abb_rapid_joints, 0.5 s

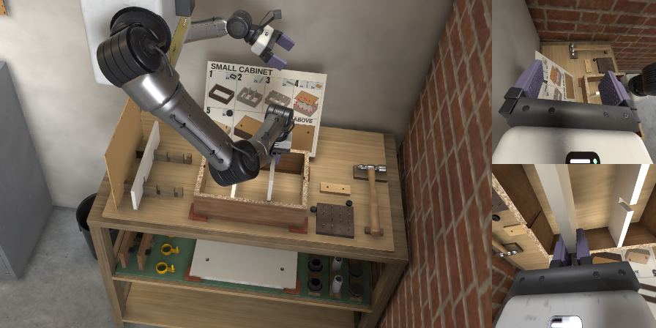R joints 36 1 -86 72 37 -78 -15, 358 90 200, 0 0 -100, -100 -1 0, 12. L joints -31 14 16 136 32 -44 164, 352 324 435, 89 -13 -44, -18 -98 -6, 94. Torso joints 671. Base. Camera 353 -1102 1416, -5 69 -73, 99 12 5
T_ROB_R: MoveAbsJ [36.1,0.7,-85.9,72.3,37.0,-77.7,-15.1], vmax, fine, tool0;
T_ROB_R: g_MoveTo 11.8;
T_ROB_L: MoveAbsJ [-31.1,14.1,15.6,136.0,32.3,-44.0,163.8], vmax, fine, tool0;
T_ROB_L: g_MoveTo 94.0;
Set_torso [671.0];
Set_base [0.0,0.0,0.0];

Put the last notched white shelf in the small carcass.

T_ROB_R: MoveAbsJ [35.5,-0.1,-86.1,69.5,36.6,-75.8,-16.0], vmax, fine, tool0;
T_ROB_R: g_MoveTo 5.9;
